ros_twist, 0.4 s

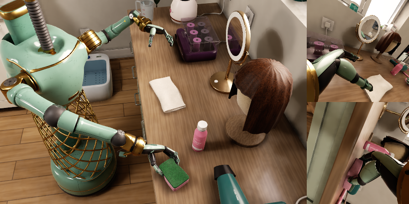R 653 -44 17, 85 -26 -46, 29 96 0, 43, tips 13 14 104, 18 68 105, 4 71 105. L 309 386 136, 66 -67 -34, -71 -71 0, 81, tips 13 9 104, 18 -85 106, 3 -87 105. Camera 893 -435 866, -41 53 -74, 80 60 -1

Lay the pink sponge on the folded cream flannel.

right_twist: {linear: {x: 0.000, y: 0.000, z: 0.000}, angular: {x: 0.00, y: 0.00, z: 0.00}}
right_gripper: {position: 0.030}
right_thumb: {thumb_x: -0.002, thumb_y: -0.016, thumb_z: 0.003}
right_index: {index_x: 0.000, index_y: 0.008, index_z: 0.002}
right_middle: {middle_x: 0.000, middle_y: -0.004, middle_z: 0.000}
left_twist: {linear: {x: 0.000, y: 0.000, z: 0.000}, angular: {x: 0.00, y: 0.00, z: 0.00}}
left_gripper: {position: 0.081}
left_thumb: {thumb_x: 0.000, thumb_y: 0.000, thumb_z: 0.000}
left_index: {index_x: 0.000, index_y: 0.000, index_z: 0.000}
left_middle: {middle_x: 0.000, middle_y: 0.000, middle_z: 0.000}
